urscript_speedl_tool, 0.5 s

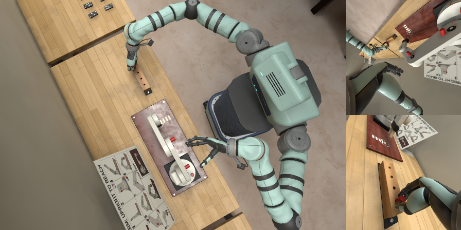R -194 1199 430, 0 100 0, -37 0 -93, 9, tips 13 28 104, 18 52 105, 3 50 105. L 82 880 -13, -88 0 -47, 40 -53 -74, 81, tips 13 11 103, 18 -89 104, 3 -90 105. Base. Camera 2055, 0 99 14, 100 0 0

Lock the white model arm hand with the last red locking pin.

speedl(in_tool([0.000, 0.000, 0.000, 0.00, 0.00, 0.00]), a=5) # right
rq_move(255) # right
set_thumb([0.000, 0.002, -0.001]) # right
set_index([-0.002, -0.003, 0.000]) # right
set_middle([0.000, 0.000, 0.000]) # right
speedl(in_tool([0.000, 0.000, 0.000, 0.00, 0.00, 0.00]), a=5) # left
rq_move(0) # left
set_thumb([0.000, 0.000, 0.000]) # left
set_index([0.000, 0.000, 0.000]) # left
set_middle([0.000, 0.000, 0.000]) # left
set_base([0.000, 0.000, 0.000])
